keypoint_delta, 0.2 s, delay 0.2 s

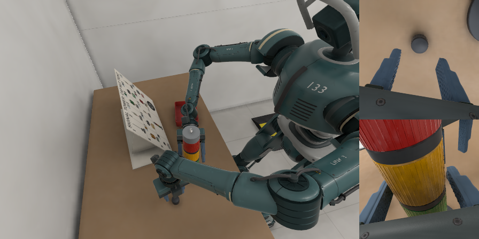R 13 637 386, 1 29 -96, -100 -1 -2, 75. L -56 680 273, 1 100 0, 89 0 45, 50. Base. Camera 757, -4 73 68, 100 5 0

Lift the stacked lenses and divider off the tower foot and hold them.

R500500500474500500526501501 L500500500500500501500500500 B500500500
